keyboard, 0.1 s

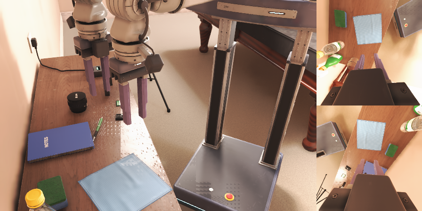R -148 352 630, 0 100 0, -78 0 -63, 28. L -52 352 509, 0 100 0, 78 0 62, 29. Camera 643, 0 54 84, 100 0 0

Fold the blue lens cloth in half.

R> f10 L> f10
